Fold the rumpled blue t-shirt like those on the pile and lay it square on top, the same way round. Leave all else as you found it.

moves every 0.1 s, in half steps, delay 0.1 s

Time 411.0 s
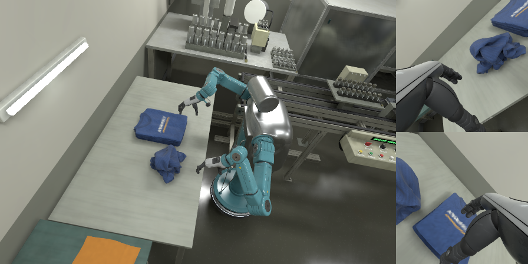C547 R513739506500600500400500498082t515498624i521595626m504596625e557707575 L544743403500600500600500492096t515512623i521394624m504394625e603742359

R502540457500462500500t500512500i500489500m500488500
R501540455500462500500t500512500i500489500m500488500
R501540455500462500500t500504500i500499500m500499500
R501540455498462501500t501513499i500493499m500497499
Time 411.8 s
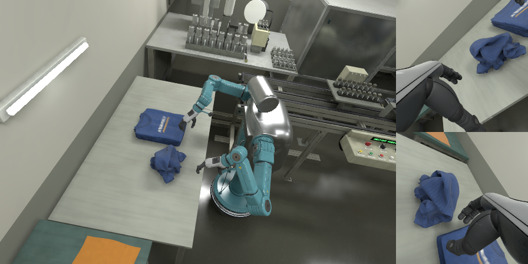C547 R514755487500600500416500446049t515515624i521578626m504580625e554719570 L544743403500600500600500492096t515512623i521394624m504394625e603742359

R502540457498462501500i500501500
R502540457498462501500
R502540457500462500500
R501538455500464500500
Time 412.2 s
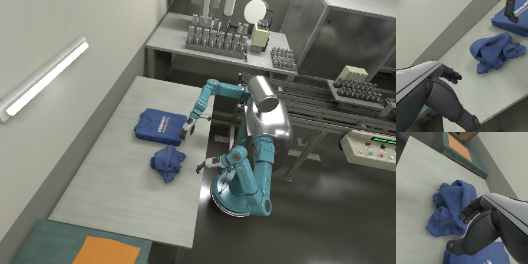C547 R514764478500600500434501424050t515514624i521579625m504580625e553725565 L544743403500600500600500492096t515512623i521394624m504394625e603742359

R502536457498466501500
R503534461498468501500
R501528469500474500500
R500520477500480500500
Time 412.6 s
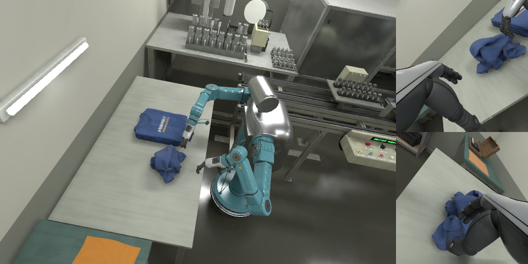C547 R515771470500600500453500412050t515514624i521579625m504580625e552730558 L544743403500600500600500492096t515512623i521394624m504394625e603742359

R501512486498488501500
R501506495
R500502500500498500500
hold
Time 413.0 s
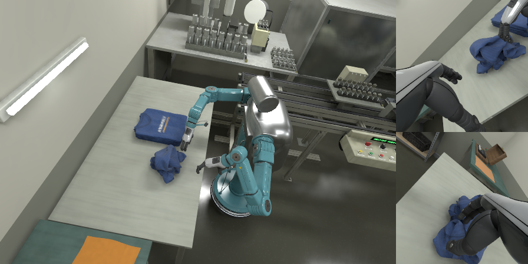C547 R515773468500600500459500409050t515514624i521579625m504580625e552732556 L544743403500600500600500492096t515512623i521394624m504394625e603742359

hold
R500504500500498500500t500501500i500499500
R499524498500486500500t500502500
R499550498500474500500t500508500i500495500m500498500
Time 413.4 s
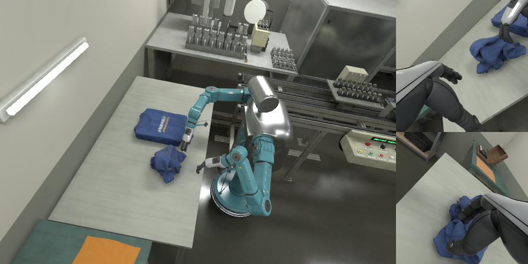C547 R515775468500600500463500407049t515515624i521579626m504580625e552733555 L544743403500600500600500492096t515512623i521394624m504394625e603742359

R496568498500468500500t500502500i500499500m500499500
R495574499500468500500t500507499i500495499m500497499
R493580500500480500500t500497500i500501500m500499500e507538480
R489580502500492500500e509534483
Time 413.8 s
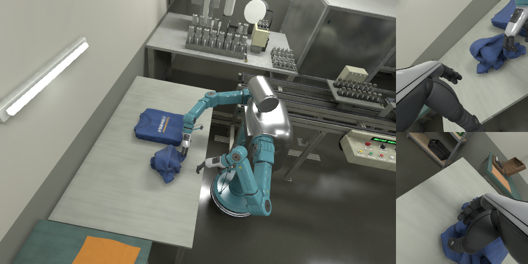C547 R514790467500600500482500402041t516520624i521575625m504577625e554742552 L544743403500600500600500492096t515512623i521394624m504394625e603742359

R491554501
hold
hold
hold
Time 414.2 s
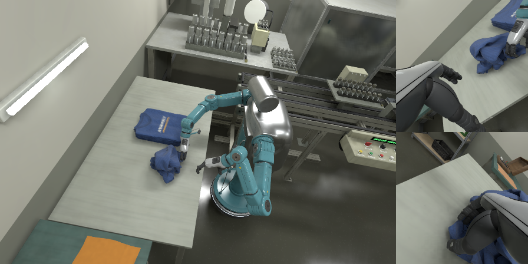C547 R513797467500600500483500401046t515516624i521577626m504577625e555745550 L544743403500600500600500492096t515512623i521394624m504394625e604742359

hold
R500502500
R500506500
R500510500
R498510501
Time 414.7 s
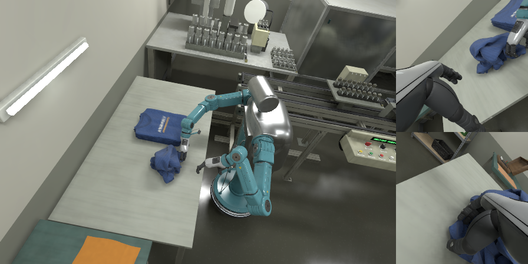C547 R512798467500600500483500401046t515516624i521577626m504577625e555746550 L544743403500600500600500492096t515512623i521394624m504394625e604742359

R498510501
R500510500
R500512500
R501500502
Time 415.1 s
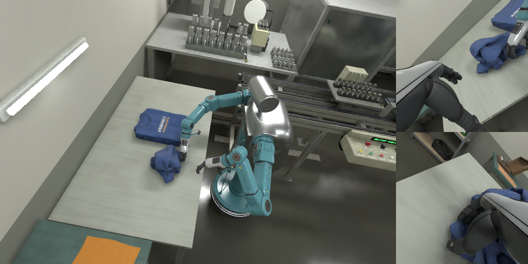C547 R512799467500600499483499401045t515516624i521577626m504577624e555747550 L544742403500600500600500492096t515512623i521394624m504394625e604742359

R501498502
Rm500501501
hold
Rm500501501
hold
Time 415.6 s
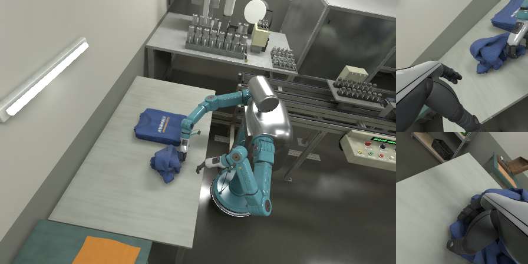C547 R512799467500600500483500401046t515516624i521577626m504577625e555746550 L544743403500600500600500492096t515512623i521394624m504394625e603742359

Rt500505500i500495500m500495501
Rm500495500
Rt500505500i500495500m500495500
Rt500504500i500494500m500494500
Rt500504500i500494500
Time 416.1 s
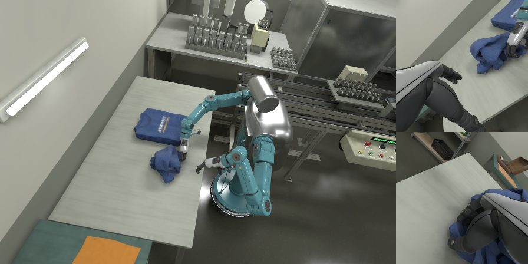C547 R512799467500600500483500401034t515522624i521571626m504571625e555746550 L544743403500600500600500492096t515512623i521394624m504394625e604742359

R501504502t500504500i500494500m500495500
R500506500t500504500i500494500m500495500
Rt500504500i500494500m500495500
Rt500505500i500494500m500496500
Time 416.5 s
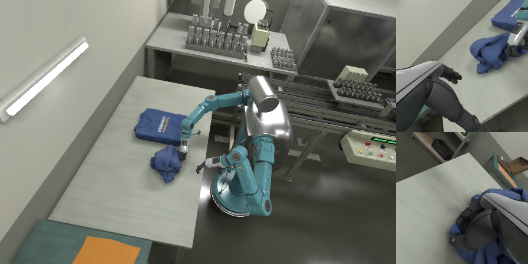C547 R512799467500600500483500401023t516526624i521563626m504564625e555746550 L544743403500600500600500492096t515512623i521394624m504394625e604742359

R499504503t499505500i500494500m500496501
R499506503t499505500i500494500m500496501
Rt500505500i500494500m500496501
Rt500505500i500494500m500496501
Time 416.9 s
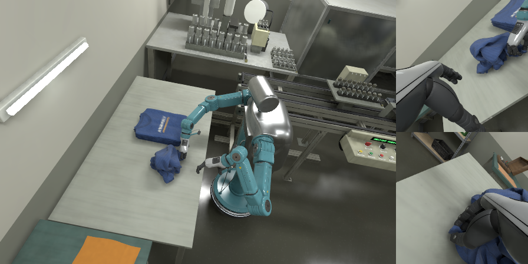C547 R512799467500600500483500401011t515532625i521556626m504559625e555746550 L544743403500600500600500492096t515512623i521394624m504394625e604742359

Rt500505500i500493500m500496501
Rt500506500i500493499m500496501
Rt500507499i500493498m500495500
Rt500508499m500495500
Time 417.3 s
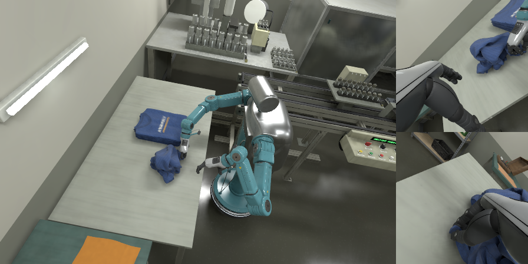C547 R512799467500600500483500401003t515534626i522551626m504554625e555746550 L544743403500600500600500492096t515512623i521394624m504394625e604742359

R501506502t500503499m500498500
Rt501515495i498491496m500497498
Rt502527490i497484493m500494497
R499504503t504534485i497479489m501491495
Ri496479490
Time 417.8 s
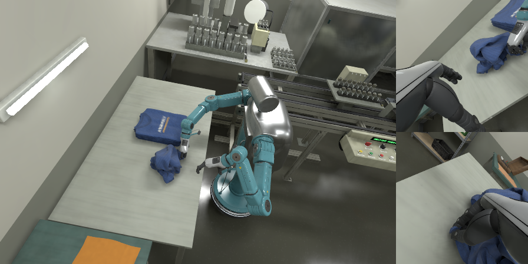C547 R512799467500600500483500401001t515535625i524550626m504552625e555746550 L544743403500600500600500492096t515512623i521394624m504394625e603742359

R500504500
hold
R500506500
hold
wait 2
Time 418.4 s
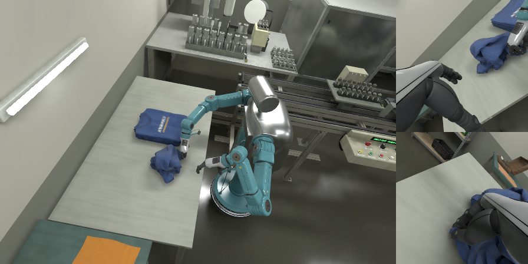C547 R512799467500600500483500401000t515536625i522550626m505552624e555746550 L544742403500600500600500492096t515512623i521394624m504394625e604742359

R500504500
hold
hold
R500506500
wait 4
R500504500
hold
hold
R500506500
hold
hold
R499488498
R499468498
R499446494
R499432494
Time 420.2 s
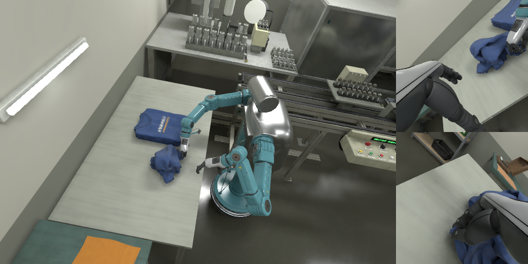C547 R512793467500600500483500401000t515536625i522550626m505552625e554744550 L544743403500600500600500492096t515512623i521394624m504394625e603742359

R500428493
R499428491
R498430492495502503500
R498430492490506503500e495468515
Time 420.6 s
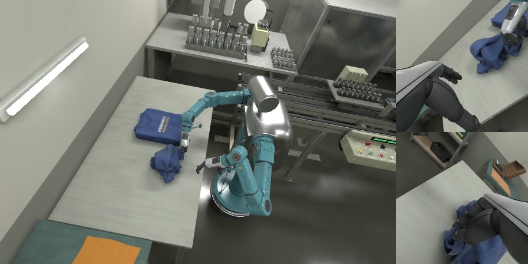C547 R512778465499600499483499402000t515536625i522550625m505552625e552737550 L544743402500600500600500492096t515512623i521394624m504394625e604742359

R497430495487508505500e496470521
R496430493485510506500e497474523
R493430492483510507500
R491432493482510506500
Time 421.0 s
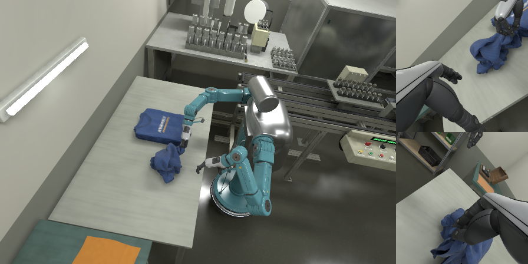C547 R511763463494599489476487404000t514536625i522549625m505552625e552731554 L544743403500600500600500492096t515512623i521394624m504394625e603742359

R491430493482510506500
R490432492485510506500
R489432490485510506500
R487432489483510507500
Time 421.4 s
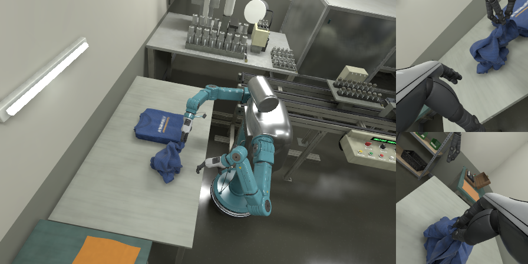C547 R509748461488597478470475408000t514536625i522549625m505551624e552727556 L544743403500600500600500492096t515512623i521394624m504394625e603742359

R485432490482510506500
R485432490482510506500e501474502
R484432489483510507500
R482434490483510507500
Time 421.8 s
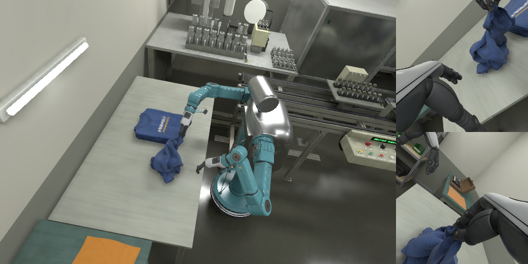C547 R505733459482593467465463414000t514536625i522549625m505551624e552722556 L544742403500600500600500492096t515512623i521394624m504394625e604742359

R482436490483510507500
R479434489483510507500
R478432487485510506500
R477434485485510506500t505532486
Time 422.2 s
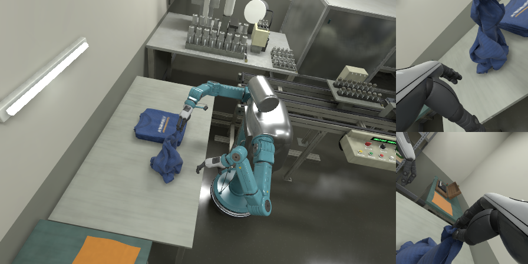C547 R501719456475587458461451422000t514536625i522549625m505550624e552718554 L544743403500600500600500492096t515512623i521394624m504394625e604742359

R476434486483512507500
R476436486482512506500
R478440487483510507500e502474485
R479448489487508505500
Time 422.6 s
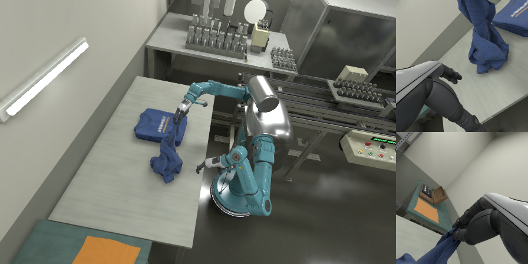C547 R495705453467581450458441432000t513537625i522549625m505551624e552713550 L544743403500600500600500492096t515512623i521394624m504394625e604742359

R483458491489506504500
R486470492493504504500e505482492
R492484495497504502500
R499494498498502501500
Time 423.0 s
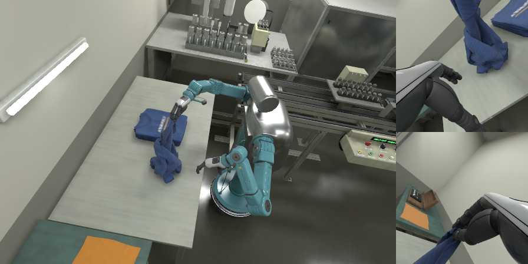C547 R492699451464577447457436436000t513537625i522549625m505551624e553709548 L544743403500600500600500492096t515512623i521394624m504394625e603742359

hold
hold
hold
hold
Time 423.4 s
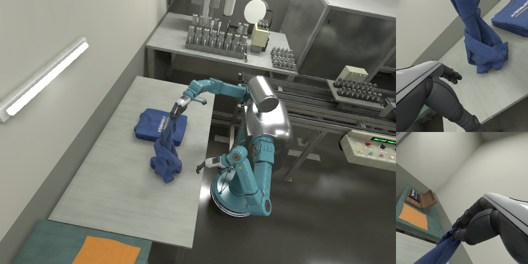C547 R492699451464577447457436437000t513537625i522549625m505551624e553709548 L544743403500600500600500492096t515512623i521394624m504394625e603742359

hold
hold
hold
hold
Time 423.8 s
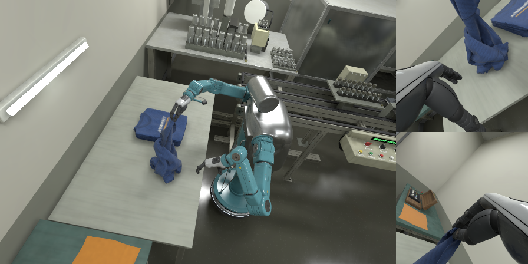C547 R492699451464577447457436437000t513537625i522549625m505551624e553709548 L544743403500600500600500492096t515512623i521394624m504394625e603742359

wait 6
R500496500 L500498500
R500490500e501498495 L500492500e503490501
R502482499e504496491 L502484499e504482500
R504476500e507488491 L503476501e506474499
